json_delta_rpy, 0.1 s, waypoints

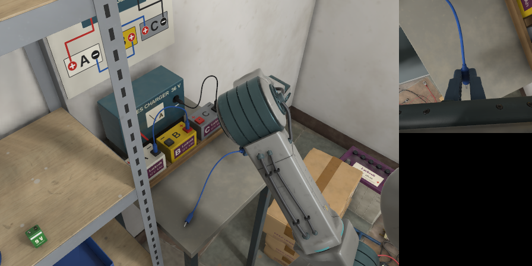R 486 -130 95, 13 21 -97, 97 -21 8, 12. Base. Camera -16 404 907, 56 -41 -72, -59 -81 -1

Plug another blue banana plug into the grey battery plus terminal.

{"arm": {"position": {"x": 20.4, "y": 14.8, "z": 19.0}, "rotation": {"roll": 9.7, "pitch": -2.3, "yaw": -5.3}, "grip": 0.00}, "base": {"forward": 0.5, "left": 0.0, "turn_left": 0.0}}
